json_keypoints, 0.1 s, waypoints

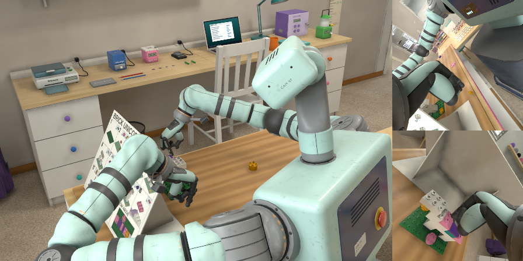R 643 -134 142, 0 0 -100, 34 94 0, 0, tips 18 37 68, 14 40 105, 5 37 63. L 349 99 211, -1 -3 -100, 26 97 -3, 0, tips 18 -37 67, 15 -40 105, 5 -37 63. Base. Camera -204 643 797, 61 -65 -45, -74 -67 -4
{"right": {"points": [643.3, -133.3, 262.4, 639.9, -143.0, 142.4, 646.8, -124.2, 142.4], "thumb": [17.9, 37.3, 67.5], "index": [14.4, 40.5, 104.7], "middle": [5.3, 37.0, 63.0]}, "left": {"points": [350.8, 102.5, 331.4, 351.9, 109.0, 211.2, 346.6, 89.7, 211.8], "thumb": [17.6, -37.3, 67.3], "index": [14.7, -40.2, 104.5], "middle": [5.0, -36.6, 62.7]}, "base": [0.0, 0.0, 0.000]}

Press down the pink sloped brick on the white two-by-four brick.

{"right": {"points": [642.5, -134.5, 251.0, 639.6, -143.1, 130.9, 646.4, -124.3, 131.1], "thumb": [18.6, 37.6, 68.7], "index": [14.3, 40.7, 104.8], "middle": [5.2, 37.0, 62.9]}, "left": {"points": [350.5, 101.2, 331.5, 351.7, 108.5, 211.3, 346.6, 89.1, 211.7], "thumb": [18.4, -37.6, 67.3], "index": [14.6, -40.1, 105.2], "middle": [5.0, -36.6, 62.6]}, "base": [0.1, -0.5, 0.001]}
